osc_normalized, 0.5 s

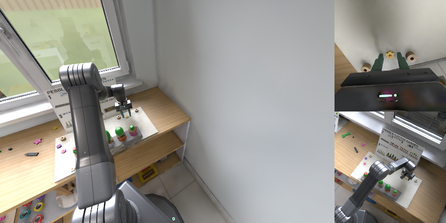R 523 -433 28, 0 0 -100, 56 83 0, 39. Base. Camera -119 -69 702, 43 -59 -69, -81 -59 0

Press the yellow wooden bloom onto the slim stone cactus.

[-0.006, 0.002, -0.029, -0.010, -0.007, 0.000, 0.74, 0.000, 0.000, 0.000]
